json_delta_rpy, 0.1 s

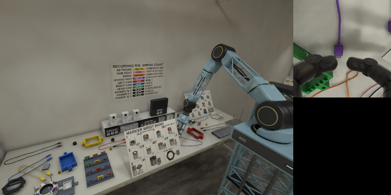R 96 -582 858, 24 -3 -97, 82 54 18, 14, tips 0 -20 158, 30 124 157, 0 18 160, -30 124 157. Base. Camera 896 220 1636, -44 -81 -39, -88 46 5

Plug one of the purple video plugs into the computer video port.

{"arm": {"position": {"x": -1.3, "y": 0.7, "z": -11.7}}}
